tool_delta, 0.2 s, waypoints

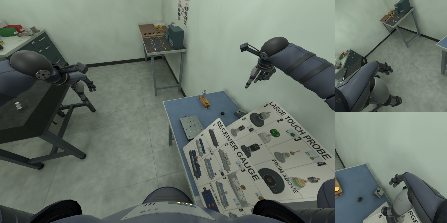R 443 354 500, 0 100 0, 77 0 64, 66, tips 15 6 125, 24 88 126, 6 88 126, -10 40 66, -21 39 59. L -360 344 391, 0 100 0, 17 0 -99, 73, tips 15 -3 125, 24 -91 126, 6 -91 126, -10 -40 66, -21 -39 59. Base. Head 0 50. Camera 678, 0 76 65, 100 0 0

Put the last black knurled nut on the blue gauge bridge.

R517505518500500500494t500504500i500497500m500496500r500500499l500500499 L500498501t500500500i500499500m500499500l500500500 B500500500
